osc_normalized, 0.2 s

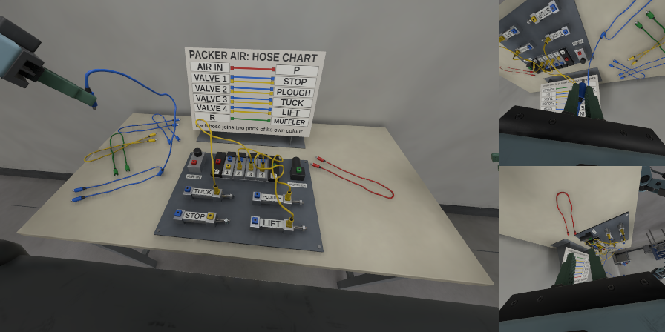R 464 -519 252, 26 70 -67, -94 34 0, 25. L 456 355 362, 42 -29 -86, 56 83 0, 12. Base. Head 5 50. Camera 175 7 522, 64 6 -76, 9 -100 0

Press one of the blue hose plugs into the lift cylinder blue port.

[0.000, 0.000, 0.000, 0.000, 0.000, 0.000, 0.54, -0.058, -0.243, -0.138, -0.051, -0.061, -0.218, 1.00, 0.000, 0.000, 0.000, 0.000, 0.000]
